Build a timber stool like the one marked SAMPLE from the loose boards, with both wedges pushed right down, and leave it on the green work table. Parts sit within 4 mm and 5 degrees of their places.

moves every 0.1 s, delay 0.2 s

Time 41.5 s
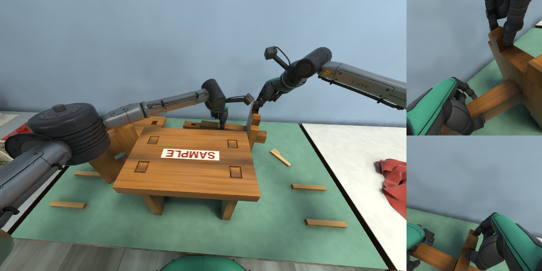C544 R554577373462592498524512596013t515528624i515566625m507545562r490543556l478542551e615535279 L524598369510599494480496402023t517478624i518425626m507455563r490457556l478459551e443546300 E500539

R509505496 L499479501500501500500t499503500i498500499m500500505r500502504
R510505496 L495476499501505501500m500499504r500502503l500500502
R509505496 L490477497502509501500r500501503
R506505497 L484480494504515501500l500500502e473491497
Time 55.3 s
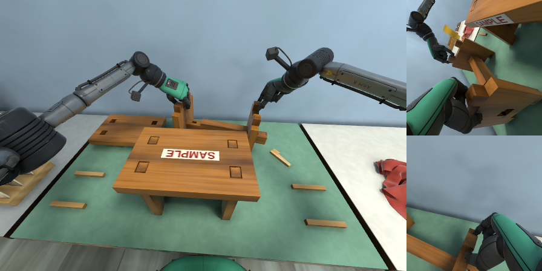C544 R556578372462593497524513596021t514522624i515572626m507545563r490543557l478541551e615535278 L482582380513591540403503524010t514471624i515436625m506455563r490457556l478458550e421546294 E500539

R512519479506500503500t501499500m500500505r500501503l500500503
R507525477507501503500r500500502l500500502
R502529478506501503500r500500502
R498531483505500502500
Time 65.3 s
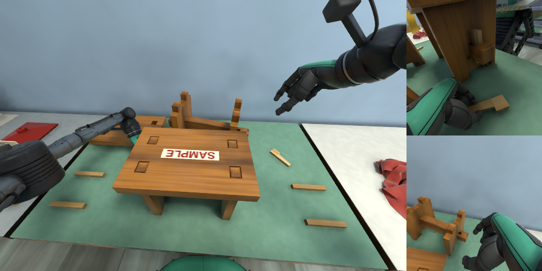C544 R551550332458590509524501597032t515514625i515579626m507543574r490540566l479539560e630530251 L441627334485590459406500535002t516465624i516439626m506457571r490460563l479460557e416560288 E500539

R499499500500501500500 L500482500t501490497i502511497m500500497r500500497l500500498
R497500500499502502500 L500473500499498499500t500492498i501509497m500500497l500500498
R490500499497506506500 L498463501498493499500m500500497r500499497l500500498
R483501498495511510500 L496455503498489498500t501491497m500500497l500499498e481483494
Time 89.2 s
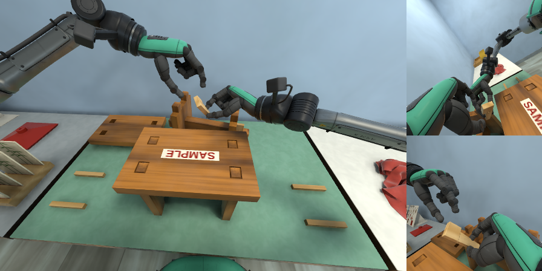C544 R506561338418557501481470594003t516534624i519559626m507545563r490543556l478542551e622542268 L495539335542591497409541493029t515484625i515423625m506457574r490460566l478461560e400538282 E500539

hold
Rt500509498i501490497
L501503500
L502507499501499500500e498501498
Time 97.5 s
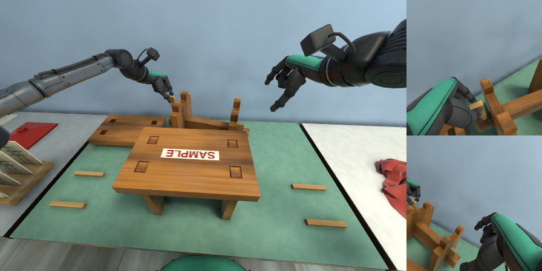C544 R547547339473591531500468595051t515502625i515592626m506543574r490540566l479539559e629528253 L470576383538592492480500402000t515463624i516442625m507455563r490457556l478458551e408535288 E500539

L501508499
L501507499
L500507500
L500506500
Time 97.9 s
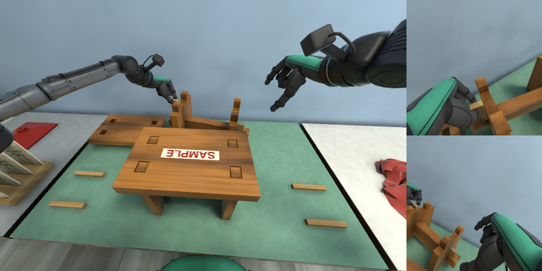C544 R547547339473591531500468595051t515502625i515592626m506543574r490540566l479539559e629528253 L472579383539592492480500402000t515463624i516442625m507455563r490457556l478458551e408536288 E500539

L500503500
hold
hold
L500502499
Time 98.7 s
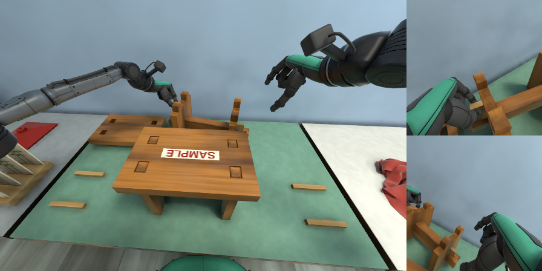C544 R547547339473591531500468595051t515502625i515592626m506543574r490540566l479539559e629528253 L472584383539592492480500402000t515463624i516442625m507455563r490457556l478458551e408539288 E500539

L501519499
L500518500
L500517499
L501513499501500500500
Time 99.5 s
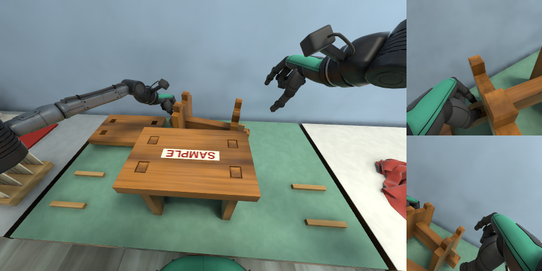C544 R547548340473591531500468595051t515502625i515592626m506543574r490540566l479539559e629529253 L473596383539592493480501402000t516463624i516442625m507455563r490457556l478458551e409543289 E500539

L500512500
hold
Lt503473488
hold
hold
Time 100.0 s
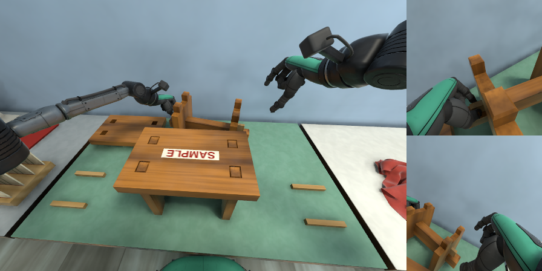C544 R547548340473591531500468595051t515502625i515592626m506543574r490540566l479539559e629529253 L473596384539592494480502402000t516463624i516442625m507455563r490457556l478458551e409544289 E500539

Lt501486495i502514495
Lt501500500i500501500
Lt500501500i500499500
L501506500t500502500i500499500
Lt499502500i500498500
L500504499t499503500i499497500
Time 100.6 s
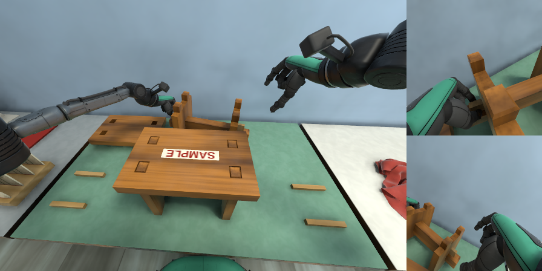C544 R547548340473591531500468595051t515502625i515592626m506543574r490540566l479539559e629529253 L473598383539592493480501402001t517464624i516440625m507455563r490457556l478458551e409544289 E500539

L498501500t498511500i499490500m500502503r500502504l500501501
L496497501t498519500i499482500m500502504r500501503l501502505
L491489502t498524499i499477499m500501507r500502507l500501504
L488481503t500512500i500486499m500500506l500501503
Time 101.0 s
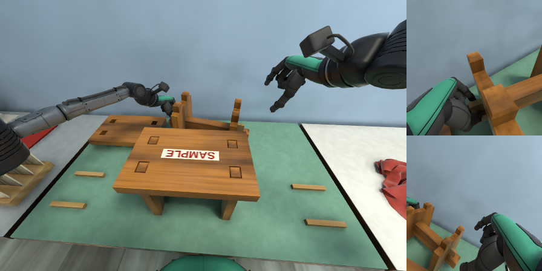C544 R547548340473591531500468595051t515502625i515592626m506543574r490540566l479539559e629529253 L472598383539592492480500402009t516470624i516435625m507456565r490458558l478459552e409544288 E500539

L487477503t500503500i500499500m499499506r500500503l500500502
L487478503t500497501i500505501r500500502
L490483503r500500502l501500502
L494489502m500500501
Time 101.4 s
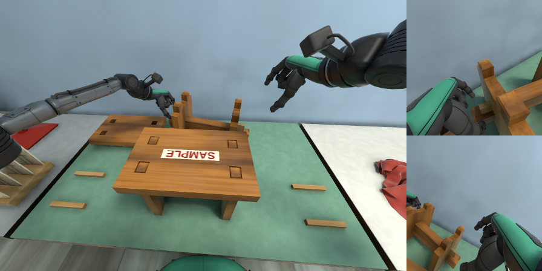C544 R547548340473591531500468595051t515502625i515592626m506543574r490540566l479539559e629529253 L467590384539592493480501402033t515486624i515419625m506457573r490459563l478460556e407542288 E500539

Lr500500502l500500502
L499498500
Ll500500501
hold
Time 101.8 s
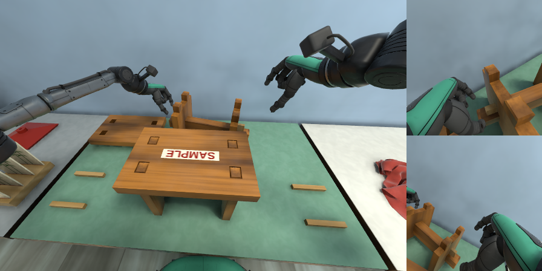C544 R547548340473591531500468595051t515502625i515592626m506543574r490540566l479539559e629529253 L465586385539592492480501402029t515484624i515422625m506456574r490459566l478460559e406540287 E500539

Lt500503500i500497500
Lt500509500i500492500
L500500501500500501500t500514500i500487500
hold
L500500501i500494500
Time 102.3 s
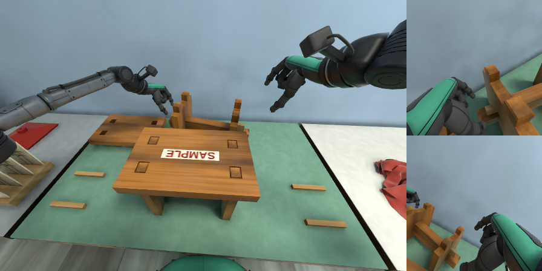C544 R547548340473591531500468595051t515502625i515592626m506543574r490540566l479539559e629529253 L465586385539592492480500402038t515489625i515417625m506456574r490459566l478461559e406540287 E500539

L500500501
hold
hold
hold
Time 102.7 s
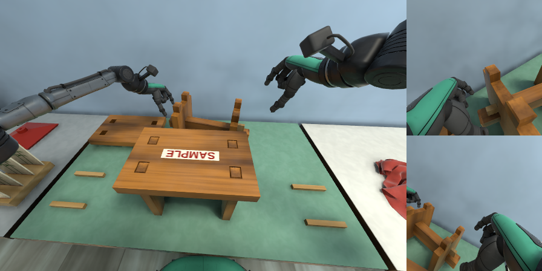C544 R547548340473591531500468595051t515502625i515592626m506543574r490540566l479539559e629529253 L465586385538592492480500402051t515498624i515408626m506456574r490459566l478461559e407540288 E500539

B501506502
B502517506
B503530510
B504540514
B505549517
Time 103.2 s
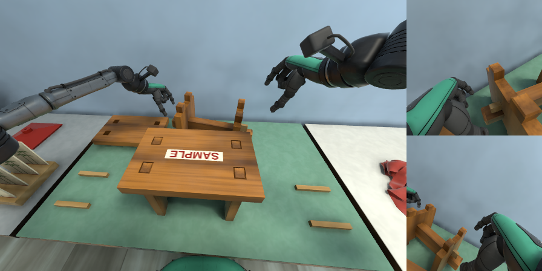C544 R547548340473591531500468595051t515502625i515592626m506543574r490540566l479539559e629529252 L464586385537593492480500402051t515498624i515408626m506456574r490459566l478461559e407540288 E500539

B505555518
B505558519
B505559520
B505557520
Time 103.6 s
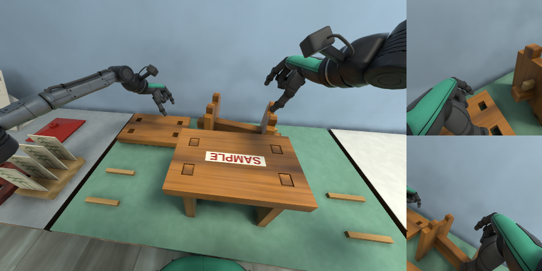C544 R547548340473591531500468595051t515502625i515592626m506543574r490540566l479539559e633529251 L465586385538592492480500402051t515498624i515408626m506456574r490459566l478461559e411540288 E500539

B505552518
B504545516
B503536512
B503524508
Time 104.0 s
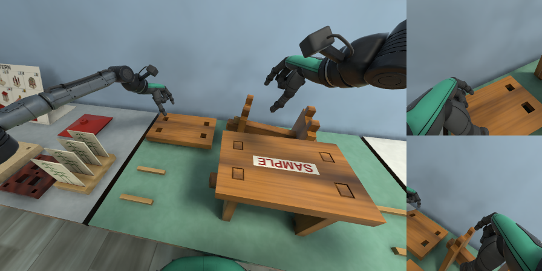C544 R548548340474591531500468595051t515502625i515592626m506543574r490540566l479539559e633529252 L465586385538592492480500402051t515498624i515408626m506456574r490459566l478461559e411540288 E500539

B502511504
hold
hold
hold
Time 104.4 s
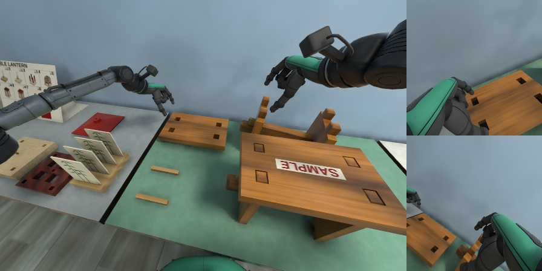C544 R547548340474591531500468595051t515502625i515592626m506543574r490540566l479539559e630528253 L465586385538592492480500402051t515498624i515408626m506456574r490459566l478461559e408540287 E500539

hold
hold
hold
hold
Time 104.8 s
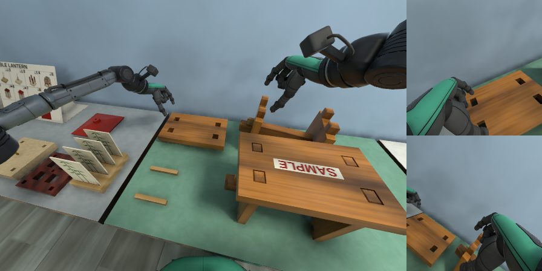C544 R547548340473591531500468595051t515502625i515592626m506543574r490540566l479539559e630529253 L465586385538592492480500402051t515498624i515408626m506456574r490459566l478461559e407540288 E500539

hold
hold
R496507505499501500500 L499502501
R491516512497502499500 L499505502500500501500
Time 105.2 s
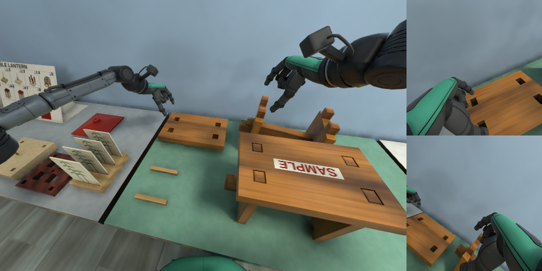C544 R547548340473591531500468595051t515502625i515592626m506543574r490540566l479539559e629529253 L465586385538592492480500402051t515498624i515408626m506456574r490459566l478461559e407540288 E500539

R486529522495503499500 L500510505500500502500
R482540531493504499500 L500514507501500503500
R478547535492504498500 L499516508501500503500
R476548536493504498500 L499516507501500503500
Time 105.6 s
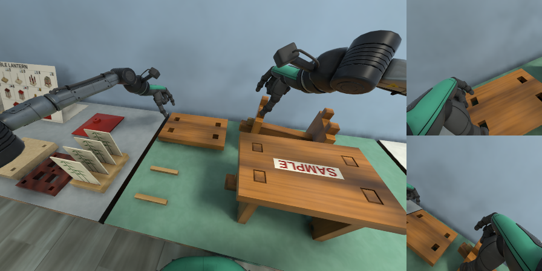C544 R542560348476594525503475597051t515502625i515592626m506543574r490540566l479539559e624530265 L465590387536593493480500402051t515498624i515408626m506456574r490459566l478461559e409542289 E500539

R476549536493505498500e468509543 L499516507500499503500
R477549536492505498500 L499516507500499503500
R477549536492505498500 L499516507501500503500
R477550536493505498500 L499516507501500503500
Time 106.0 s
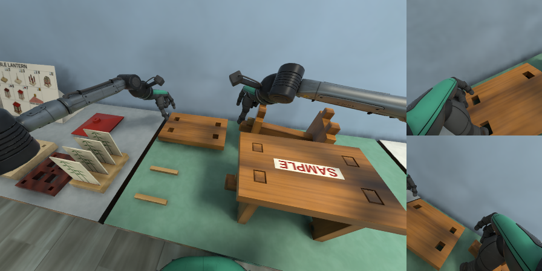C544 R533578361480597516508485599051t515502625i515592626m506543574r490540566l479539559e614532279 L464596390532594493480500402051t515498624i515408626m506456574r490459566l478461559e412543291 E500539

R477549536493505498500 L499517507501500504500
R478548534493505498500 L499517507501500504500
R482545528495504499500 L500519506
R487539520497503499500 L500520504501499501500
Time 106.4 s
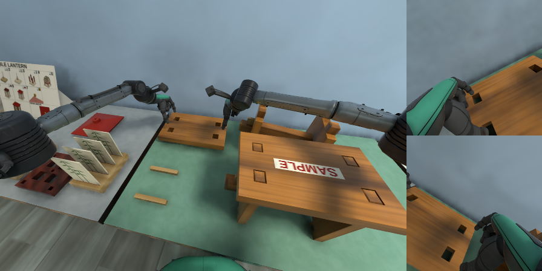C544 R523600376484599505515497599051t515502625i515592626m506543574r490540566l479539559e596539294 L464604393527596494480500402051t515498624i515408626m506456574r490459566l478461559e417546293 E500539

R494527510499502499500 L500517501
R498516503500501500500 L500512500500500501500
R500507501 L500506499
hold
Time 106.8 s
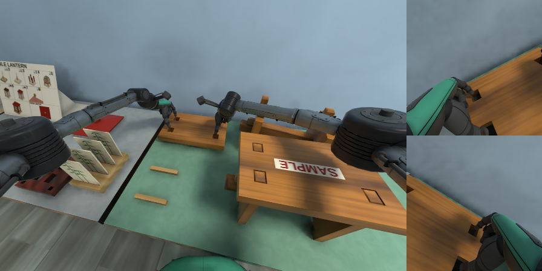C544 R519615383486599501518502598051t515502625i515592626m506543574r490540566l479539559e581546299 L463612395526596495481500402051t515498624i515408626m506456574r490459566l478461559e422550294 E500539

hold
hold
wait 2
R501502499 L501503500
R500505499 L501507500
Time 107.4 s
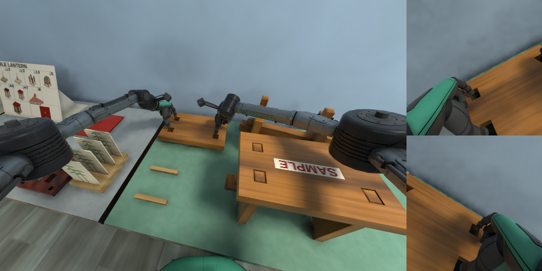C544 R518616383486599501518502598051t515502625i515592626m506543574r490540566l479539559e580547299 L463613395525597495481500402051t515498624i515408626m506456574r490459566l478461559e423551294 E500539

R500510499 L501512500
R500513499501501499500 L500515500501499499500
R500511499 L501514500
R500507499 L500509500e505501501
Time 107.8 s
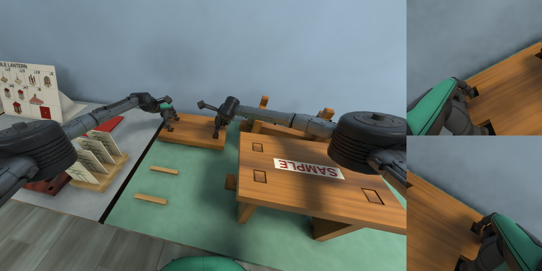C544 R519619383486599501519501598051t515502625i515592626m506543574r490540566l479539559e579549299 L464617395526597495481500402051t515498624i515408626m506456574r490459566l478461559e424552294 E500539

hold
R500501500
hold
hold
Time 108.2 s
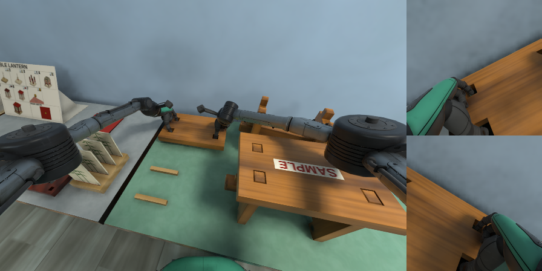C544 R519622383486599502519501598051t515502625i515592626m506543574r490540566l479539559e579550299 L464620395526596496481501402051t515498624i515408626m506456574r490459566l478461559e426554294 E500539

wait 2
R500499499
hold
R500499500
hold
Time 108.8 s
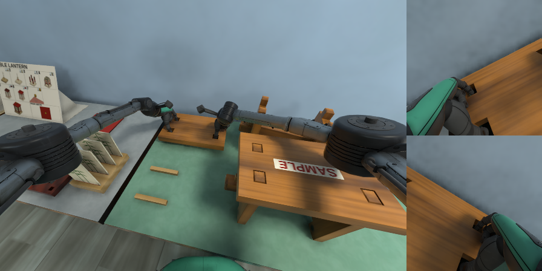C544 R518622383486599502519501598051t515502625i515592626m506543574r490540566l479539559e578550299 L464620395526596496482501402051t515498624i515408626m506456574r490459566l478461559e426554294 E500539

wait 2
Rt500503500i500496500 Lt500495500i500504500
hold
Rt500503500i500496500 Lt500495500i500504500
Rt500503500i500496500 Lt500496500i500504500
Rt500503500i500496500 Lt500496500i500504500
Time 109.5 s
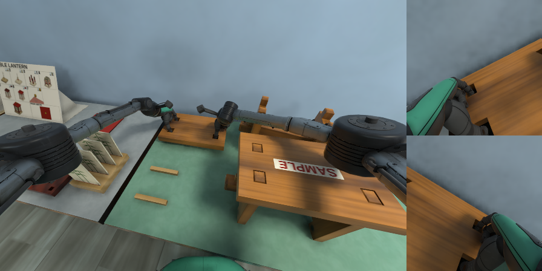C544 R518622383486599502519501598047t515504625i515588626m506543574r490540566l479539559e578550299 L464620395526596496482501402045t515494624i515412626m506456574r490459566l478461559e426554294 E500539

Rt500503500i500496500 Lt500496500i500504500
Rt500503500i500495500 Lt500496500i500505500
Rt500503500i500501500 Lt500496500
Rt500503500i500501500 Li500499500
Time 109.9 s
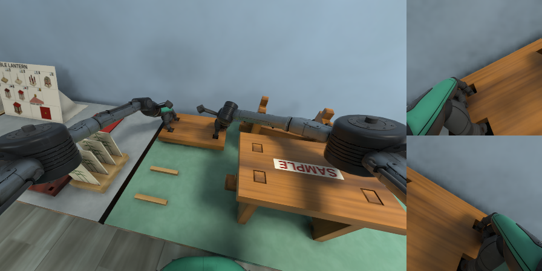C544 R518622383486599502519501598041t515507625i515585626m506543574r490540566l479539559e578550299 L464620395526596496482501402038t515490624i515416626m506456574r490459566l478461559e426554294 E500539

R499499499t500503500 Lt501495500i501506500r500500499
Rt500503500 Lt502481497i502521497m500500497r500500497l501500498
Rt500503500 Lt502469493i503533492
Rt500503500 Lt503466492i504536491m500500497r500500497l501500497
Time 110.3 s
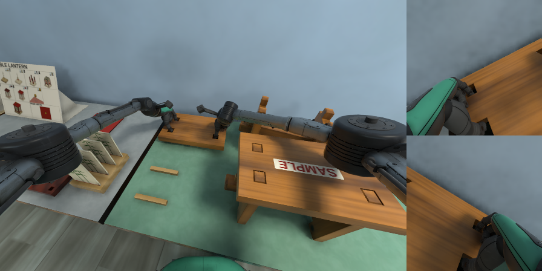C544 R518622383486599502519501598039t515511625i515586625m506543574r490540566l479539559e578550299 L464620395526596496482501402036t515488624i515417626m506456574r490459566l478461559e426554294 E500539

Rt500503500 Lt503464491i504537490m500500497r500500497
Rt500503500 L499499499m500500497r500500497l500500498
Rt500503499i500495500 Lm500500497r500500497l500500498
Rt501517497i502481498m500500497r500501498l500501498 Lt503464490m500500497r500500497l500499498
Rt502530493i503468495r500500497l501500497
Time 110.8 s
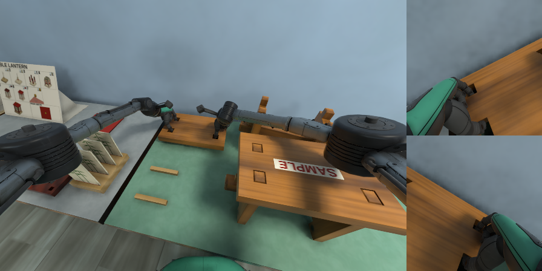C544 R518622383486599502519501598036t515514625i515586625m506543574r490540566l479539559e578550299 L464620395526596496481500402033t515486624i515419625m506456569r490460561l479460555e426554294 E500539

Rt503534491i504465493m500500497r500500497l501501497 Lm501500497r500499497l500499498
Rt503536490i504463491m500500497r500500497l501501498
Rm500500497r500500497l500500498
Rm500500497r500500497l500500498 Lm500499498r500499499l500499499
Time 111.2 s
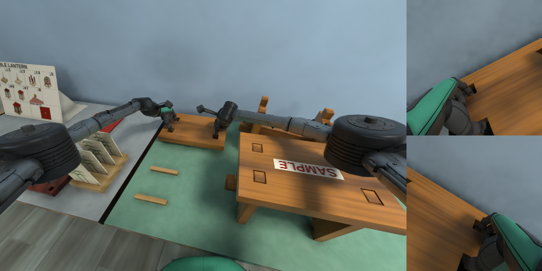C544 R518622383486599502520501598032t516516624i516583626m506544571r490540563l479540556e578550299 L464620395526596495481500402033t515486624i515419625m507456565r490459558l479459553e426554294 E500539

Rm500500497r500500497l500500498
hold
Rm500500497r500501497l500501498 Lr499499499
hold
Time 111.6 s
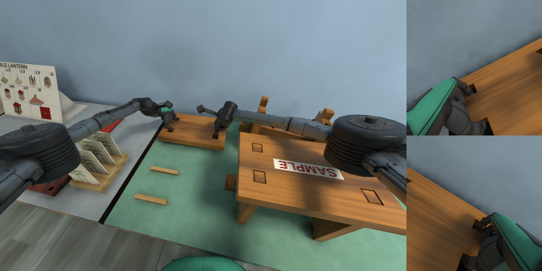C544 R518622383486599502520501598032t516516624i516583626m506544567r491540559l479540553e578550299 L464620395526596495481500402033t515486624i515419625m507455563r490458557l478458551e425554294 E500539

R499499499
Rm500501498r499501499l500501499
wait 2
R499496499r500502499 L500496500
R499491499 L500491500
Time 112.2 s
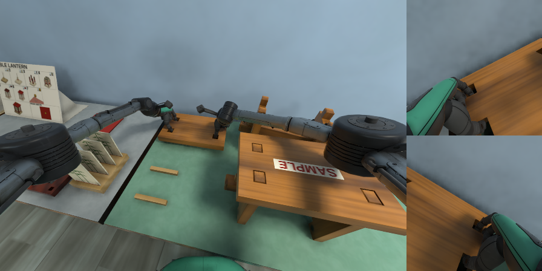C544 R518622383486599502520501598033t516516624i516583626m506545563r490542557l478542551e578550299 L464620395526596495481500402033t515486624i515419625m507455563r490457556l478458551e425554294 E500539

R500481499 L501482500
R502471498 L503471499
R506460495 L507461496
R511453493 L511453492
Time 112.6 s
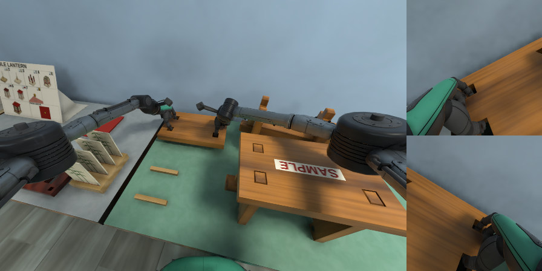C545 R518618382487599502520501598033t516516624i516583626m506545563r490543556l478542551e579549298 L464617394526596495481500402033t514486624i515419625m507455563r490457556l478458551e424553293 E500539

R514449491500499501500 L514448491
R515448489 L515447490e489473500
R516446489500499500500 L516446490e492473500
R516446489 L516445490500499500500e496475501
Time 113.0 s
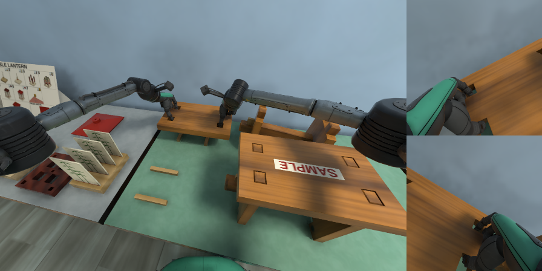C544 R523599380486599502520501598033t516516624i516583626m506545563r490543556l478542551e587541297 L469598392526597496481500402033t514486624i515419625m507455563r490457556l478458551e418544293 E500539

R516446490 L516446490e498477499
R516446490 L516446490e501477500
R515448489 L516448490500500499500e503478501
R514453489499499500500 L515452491e504479500
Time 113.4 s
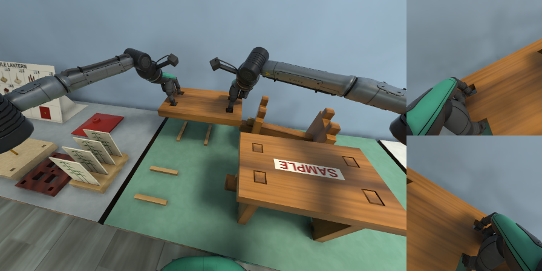C544 R530578376486599502519500598033t516516624i516583626m506545563r490543556l478542551e596532293 L475576388525597496482500402033t514486624i515419625m507455563r490457556l478458551e415534292 E500539

R511464492 L511463493
R507476495500499500500 L507474495
R503488497 L503487497
hold
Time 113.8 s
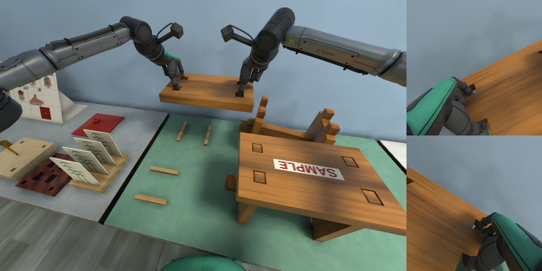C544 R536560373486599502519501598033t516516624i516583626m506545563r490543556l478542551e600524290 L481559385526596496482500402033t514486624i515419625m507455563r490457556l478458551e417525293 E500539

hold
hold
hold
R500496497 L500496497500499500500
R500496496 L500496496
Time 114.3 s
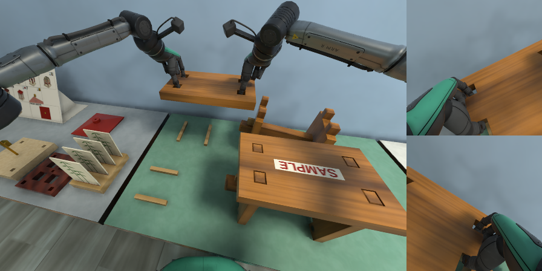C544 R536560373486599502519501598033t516516624i516583626m506545563r490543556l478542551e601524290 L481558385526596495482500402033t514486624i515419625m507455563r490457556l478458551e417524293 E500539

hold
hold
hold
B500497498
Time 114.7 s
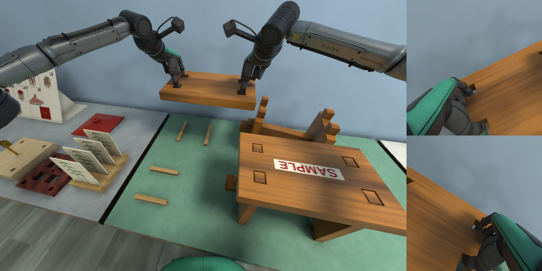C544 R536559373486599502519501598033t516516624i516583626m506545563r490543556l478542551e601524289 L481558384526596495483500402033t513486624i515419625m507455563r490457556l478458551e417524293 E500539

B499489491
Lt506464490 B497477482
B496465473
B495457467
B494453463
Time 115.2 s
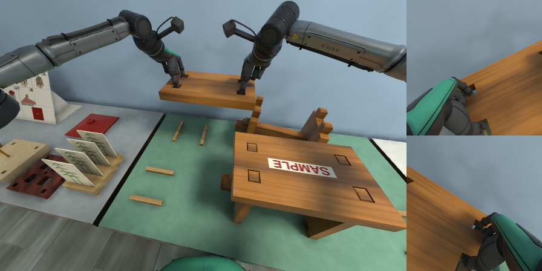C545 R536559373487599502519501598033t517516624i516583626m506545563r490543556l478542551e603524289 L482558384527596495483500402033t513486624i515419625m507455563r490457556l478458551e419524292 E500539

B493452462
B494454464
B495460469
B496470476
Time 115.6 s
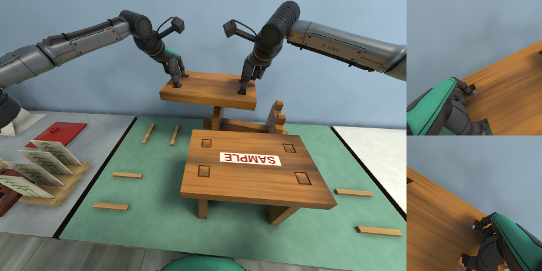C545 R536560373486599501519501598033t516516624i516583626m506545563r490543556l478542551e600524289 L481558384526597495482500402033t514486624i515419625m507455563r490457556l478458551e416524292 E500539

Rt503536489 B498481485
hold
hold
hold
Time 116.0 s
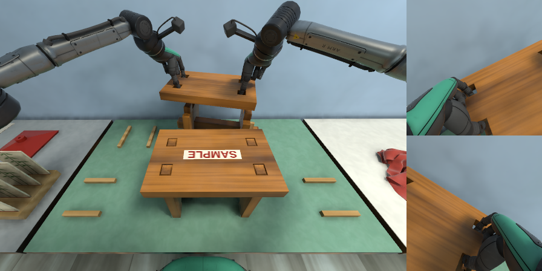C544 R536560373486599502519501598033t516516624i516583626m506545563r490543556l478542551e599524290 L481557384525597495482500402033t514486624i515419625m507455563r490457556l478458551e415524293 E500539

hold
hold
L504496498t507464490
hold
